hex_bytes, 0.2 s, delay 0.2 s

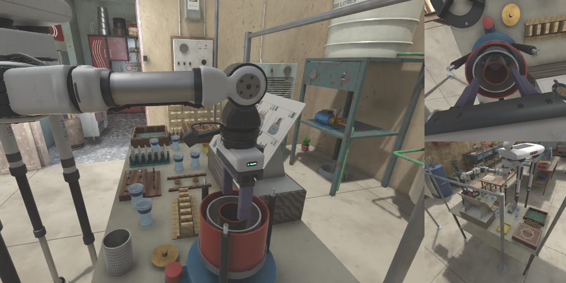R 49 256 355, 0 100 0, -29 0 96, 72. Base. Camera 471, 1 35 94, 100 -2 0

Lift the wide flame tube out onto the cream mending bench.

8028028B8800800800578800800800
